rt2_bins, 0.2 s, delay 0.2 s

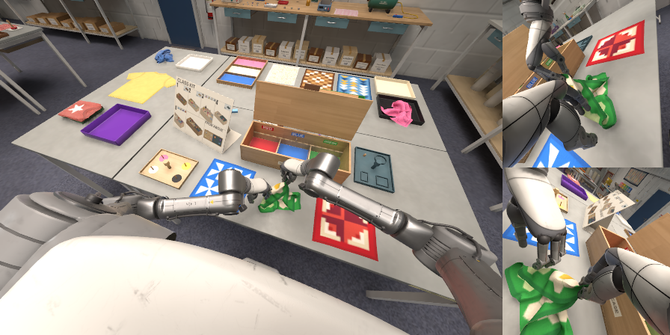R 541 12 98, 0 0 -100, 51 86 0, 0, tips 17 40 136, 25 54 136, 7 54 137, -12 51 131. L 431 102 60, 0 0 -100, -72 69 0, 46, tips 13 -19 134, 25 -82 135, 7 -82 136, -11 -82 131. Base. Head 20 54. Camera 123 26 743, 54 20 -82, 34 -94 0

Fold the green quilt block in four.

0 128 128 128 128 128 128 255 128 128 129 128 128 128 128 128 128 128 128 128 128 126 127 127 127 102 142 128 128 128 128 128 128 128 128 128 128 128 128 128 128 128 128 128
